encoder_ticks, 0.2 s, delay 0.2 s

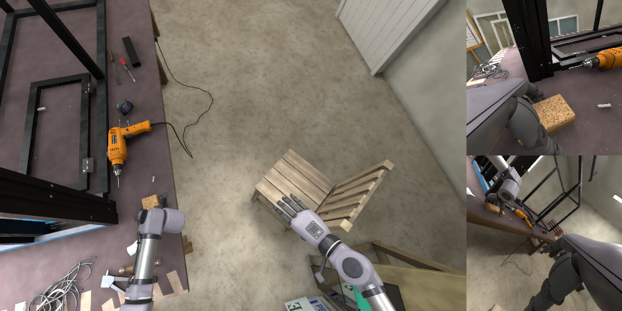R joints -44 30 118 -101 24 100, 271 -189 192, 40 14 -91, 61 70 37, 96, tips 15 -12 123, 26 105 124, 5 106 125, -16 106 122, -40 102 103. L joints -17 4 101 140 77 -56, 327 327 28, 40 12 -91, 29 -96 0, 88, tips 15 5 124, 25 -98 125, 5 -98 125, -15 -99 122, -38 -96 106. Torso joints 521. Base. Camera 216 -1 908, 36 0 -93, -1 -100 0
1547,2391,3393,904,2321,3190,96,15,-12,123,26,105,124,5,106,125,-16,106,122,-40,102,103,1851,2093,3196,3643,2926,1407,88,15,5,124,25,-98,125,5,-98,125,-15,-99,122,-38,-96,106,521,0,0,2048

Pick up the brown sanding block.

1547,2391,3392,904,2321,3190,96,15,-12,123,26,105,124,5,106,125,-16,106,122,-40,102,103,1841,2097,3202,3645,2936,1423,88,15,5,124,25,-98,125,5,-99,125,-16,-98,122,-39,-96,106,521,0,0,2048
